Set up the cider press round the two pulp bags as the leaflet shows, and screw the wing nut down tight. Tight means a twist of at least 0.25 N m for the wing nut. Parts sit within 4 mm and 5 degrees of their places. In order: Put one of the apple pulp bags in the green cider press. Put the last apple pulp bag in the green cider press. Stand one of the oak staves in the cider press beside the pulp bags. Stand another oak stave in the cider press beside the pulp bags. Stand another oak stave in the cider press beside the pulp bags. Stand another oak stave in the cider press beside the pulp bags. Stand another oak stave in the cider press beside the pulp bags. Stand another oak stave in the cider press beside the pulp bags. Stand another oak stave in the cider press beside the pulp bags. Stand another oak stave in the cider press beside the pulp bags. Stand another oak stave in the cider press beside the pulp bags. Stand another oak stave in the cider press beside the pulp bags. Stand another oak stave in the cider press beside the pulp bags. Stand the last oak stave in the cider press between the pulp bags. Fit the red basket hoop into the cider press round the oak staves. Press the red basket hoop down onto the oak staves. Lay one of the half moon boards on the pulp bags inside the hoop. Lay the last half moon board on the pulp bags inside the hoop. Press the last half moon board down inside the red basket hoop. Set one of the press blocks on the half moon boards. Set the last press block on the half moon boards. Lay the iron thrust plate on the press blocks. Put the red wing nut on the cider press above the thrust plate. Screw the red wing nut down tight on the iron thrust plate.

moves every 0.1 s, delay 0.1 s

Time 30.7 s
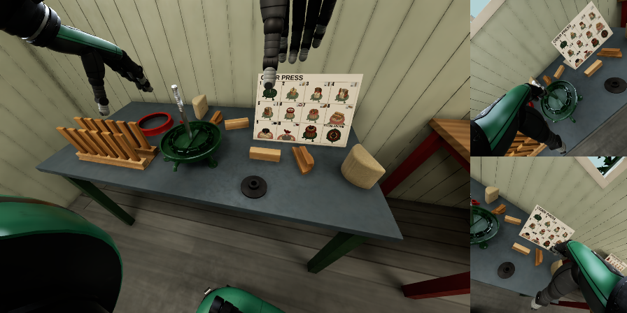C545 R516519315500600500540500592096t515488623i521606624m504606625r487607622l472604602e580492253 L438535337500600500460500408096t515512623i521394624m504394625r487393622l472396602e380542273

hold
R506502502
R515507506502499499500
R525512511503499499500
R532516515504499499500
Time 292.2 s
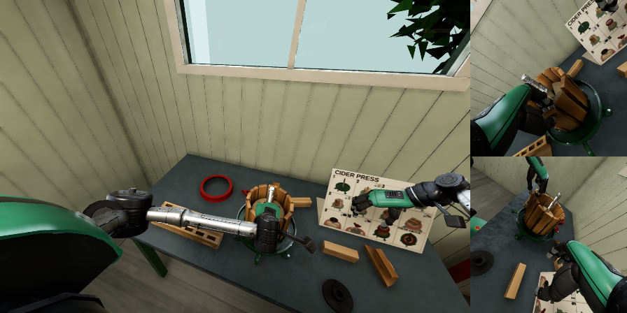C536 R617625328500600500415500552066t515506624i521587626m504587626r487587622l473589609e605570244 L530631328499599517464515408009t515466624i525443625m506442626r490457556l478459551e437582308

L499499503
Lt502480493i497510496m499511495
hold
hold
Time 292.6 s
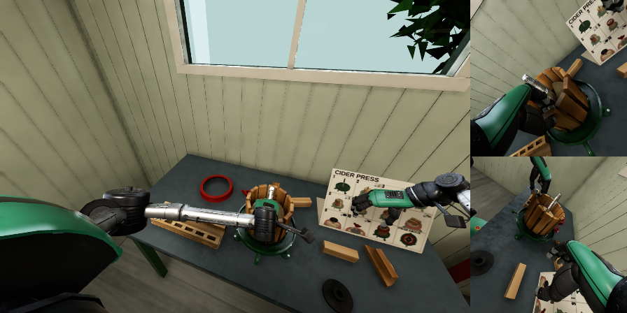C536 R617625328500600500415500552066t515506624i521587626m504587626r487587622l473589609e605570244 L530631330500599513464512407009t514466624i524443625m506442626r490457556l478459551e436582309

L499500503499499500500
L498500506497498501500
L498500506496499501500
L499499504497500500500
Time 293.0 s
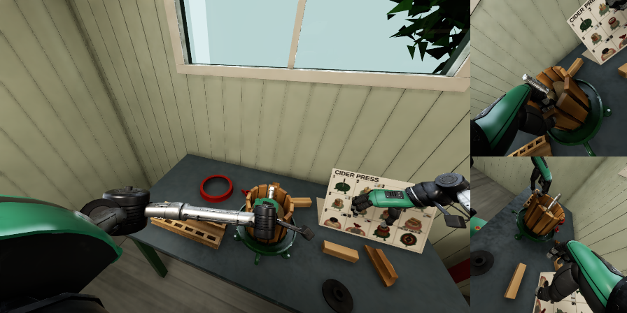C536 R617625328500600500415500552066t515506624i521587626m504587626r487587622l473589609e605570244 L530631331499599511466510407009t514466624i523443625m506443626r490457556l478459551e436581309

hold
hold
hold
L500501500
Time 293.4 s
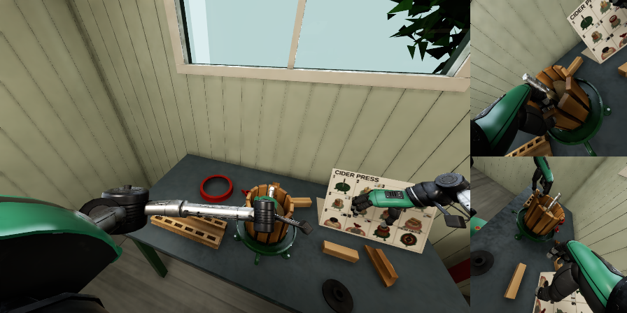C536 R617625328500600500415500552066t515506624i521587626m504587626r487587622l473589609e605570244 L529631332499600508466507406009t514466624i523443625m506443626r490457556l478459551e436581309

L500503500
L500504500
L499504500
L498504500499500500500
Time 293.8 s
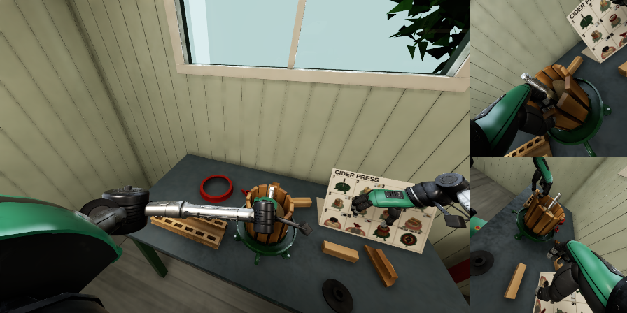C536 R617625328500600500415500552066t515506624i521587626m504587626r487587622l473589609e605570244 L529632332499600508466507406009t514466624i523443625m506443626r490457556l478459551e436581309

L498503502498500499500
L499503503498501498500
L499503504498501499500
L499503503498500499500
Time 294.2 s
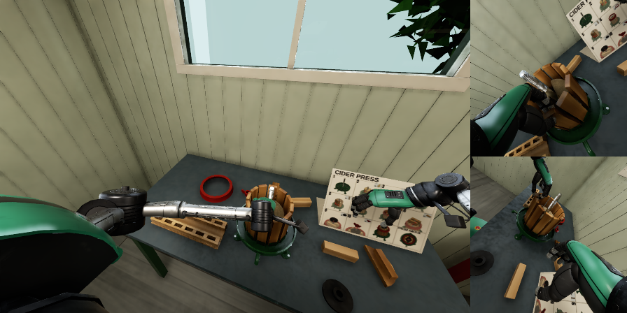C536 R617625328500600500415500552066t515506624i521587626m504587626r487587622l473589609e605570244 L529634333500600506465505406009t514466624i523443625m506443626r490457556l478459551e434581309

L500504502
L500504500
L499499499
hold
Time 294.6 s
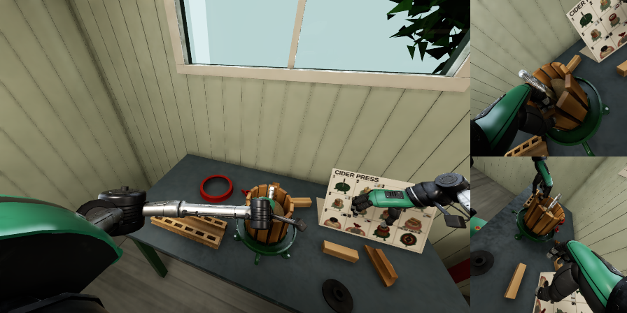C536 R617625328500600500415500552066t515506624i521587626m504587626r487587622l473589609e605570244 L529635334501600504465505406009t514466624i523443625m506443626r490457556l478459551e434581309

L500500501
hold
hold
hold
Lt502485495i499508497m500508496
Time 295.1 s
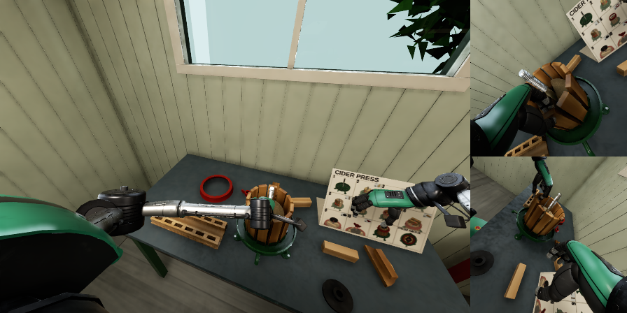C536 R617625328500600500415500552066t515506624i521587626m504587626r487587622l473589609e605570244 L529634334501600504465504406009t514466624i523443625m506443626r490457556l478459551e434581308

Lt500495499i500503499m500503499
Lt500501500i500499500m500499500
Lt500501500
Lt500501500i499498500m500498500
Lt500502500i500498500m500498500
Lt500505500i500494500m500493500r500501501l500501501
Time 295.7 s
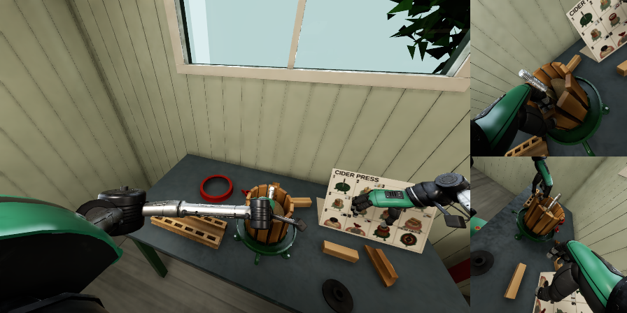C536 R617625328500600500415500552066t515506624i521587626m504587626r487587622l473589609e605570244 L529634334501600504465504406014t514469625i523440625m506440626r490457556l478459551e434581308

Lt500510500i500489500m500488500r500500503
Lt501514499i500485500m500485499r500501504l500501504
Lt501510500i500488500m500489499r500503505l501501504
Lr500502506l501501506
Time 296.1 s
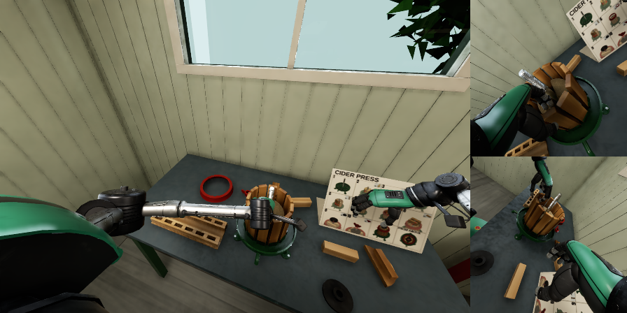C536 R617625328500600500415500552066t515506624i521587626m504587626r487587622l473589609e605570244 L529634334501600504465504406039t515480624i523427625m506427625r490458559l478460553e434581308

hold
Lr500500502l500500504
Lr500500502l500500502
L500499499
L500492499
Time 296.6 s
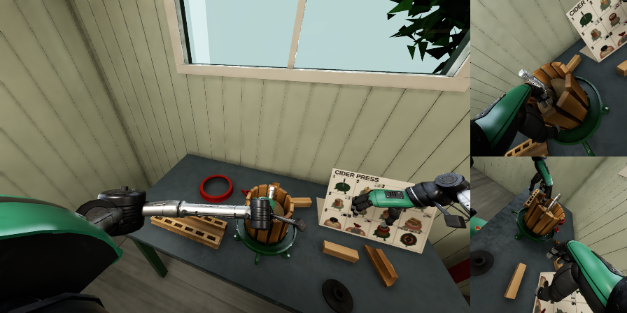C536 R617625328500600500415500552066t515506624i521587626m504587626r487587622l473589609e605570244 L529634334501600504465504406046t515484625i523423625m506423625r490460565l478461559e434581308

L500485500
L498480501
L496479502
L497486502
